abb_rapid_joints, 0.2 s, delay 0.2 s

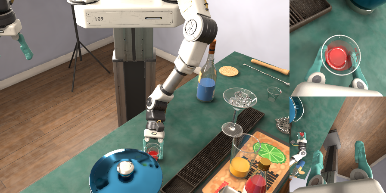R joints 60 48 64 92 135 -70 -166, 493 -299 457, 0 0 -100, 0 -100 0, 72. L joints 17 113 27 79 -9 -52 143, 462 77 22, 75 -10 -66, -13 -99 0, 44. Torso joints 917. Camera 1167 49 824, -80 0 -60, 1 100 -1
T_ROB_R: MoveAbsJ [60.2,47.6,64.3,92.3,134.8,-69.7,-166.5], vmax, fine, tool0;
T_ROB_R: g_MoveTo 72.0;
T_ROB_L: MoveAbsJ [17.3,113.1,27.5,78.6,-9.3,-52.3,143.1], vmax, fine, tool0;
T_ROB_L: g_MoveTo 44.0;
Set_torso [916.6];

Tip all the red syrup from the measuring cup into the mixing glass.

T_ROB_L: MoveAbsJ [17.5,112.5,27.4,79.3,-9.2,-52.4,142.9], vmax, fine, tool0;
T_ROB_L: g_MoveTo 34.7;
